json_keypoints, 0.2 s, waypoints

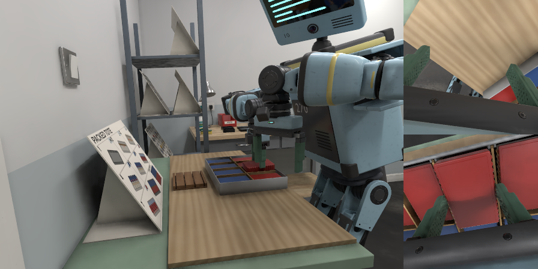R 323 47 83, -4 -7 -100, -5 100 -7, 69. L 370 337 165, 0 -1 -100, 54 -84 1, 110. Base. Camera 610 909 344, -8 -98 -16, -99 9 -5
{"right": {"points": [327.6, 55.6, 202.9, 325.1, 2.5, 86.4, 320.6, 91.5, 80.2]}, "left": {"points": [369.9, 337.3, 284.7, 405.1, 281.8, 165.1, 335.1, 391.3, 164.3]}, "base": [0.0, 0.0, 0.000]}

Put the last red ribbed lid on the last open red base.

{"right": {"points": [328.4, 55.2, 200.9, 325.7, 6.1, 84.1, 321.7, 87.0, 78.5]}, "left": {"points": [369.8, 337.4, 284.7, 404.9, 281.9, 165.1, 335.0, 391.4, 164.3]}}
